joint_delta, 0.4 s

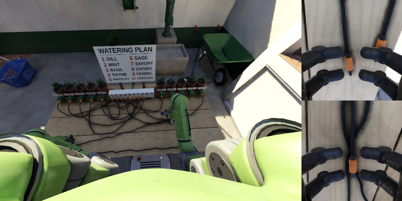R joints -4 -8 9 115 116 156 106, 383 -167 32, 0 4 -100, 98 21 0, 20, tips 19 -18 130, 18 18 130, -18 18 131, -18 -18 131. L joints 67 -11 30 91 123 144 63, 222 529 29, -1 0 -100, -99 -12 1, 21, tips 18 18 130, 18 -18 130, -18 -18 130, -18 18 130. Torso joints 731. Base. Camera 100 -1 764, 53 -3 -85, -6 -100 0

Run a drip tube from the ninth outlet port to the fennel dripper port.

R498515473495548461540499t500500500i500501500m500500500r500500500 L490519483483498499543499t500501500i500500500m500500500r500500500 B500500500
